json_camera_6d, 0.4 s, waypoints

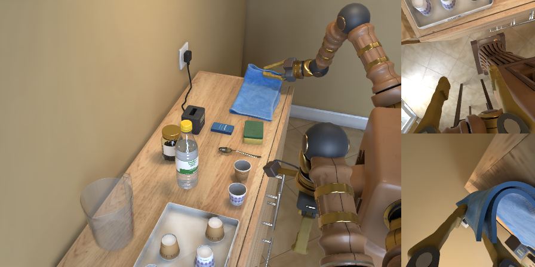R 267 -250 1536, -85 -1 53, -23 91 -35, 5. L 202 184 745, 0 80 60, 32 -57 76, 80. Camera 789, 0 -80 -60
{"right": {"position": [0.267, -0.250, 1.536], "rotation": [0.480, 0.421, 0.769, -0.234, 0.907, -0.351], "gripper": 0.005}, "left": {"position": [0.202, 0.184, 0.745], "rotation": [-0.948, -0.195, 0.252, 0.318, -0.568, 0.759], "gripper": 0.080}}

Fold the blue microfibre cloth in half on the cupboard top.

{"right": {"position": [0.257, -0.235, 1.511], "rotation": [0.533, 0.205, 0.821, -0.145, 0.978, -0.150], "gripper": 0.007}, "left": {"position": [0.202, 0.184, 0.745], "rotation": [-0.948, -0.195, 0.252, 0.318, -0.569, 0.758], "gripper": 0.080}}
